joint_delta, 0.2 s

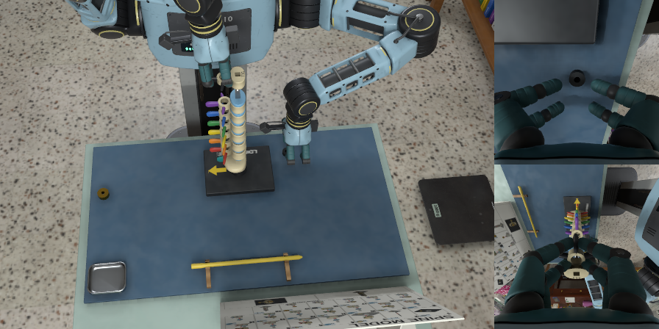R joints 152 11 -111 76 -28 95 60, 375 11 375, 1 12 -99, -100 0 -1, 2, tips 19 -10 128, 19 8 128, -19 14 130, -19 -16 130. L joints 109 63 -117 138 -92 77 -107, 329 195 16, 0 0 -100, -100 0 0, 33, tips 18 24 110, 19 -25 109, -19 -25 110, -19 25 110. Torso joints 614. Base. Camera 1106 1 1219, -53 5 -85, 8 100 1

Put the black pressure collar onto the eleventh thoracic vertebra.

R494514496537495473505498t500510496i500484492m500476488r500524488 L482493481495471479510500t500500499i500500500m500499499r500501499 B500500500
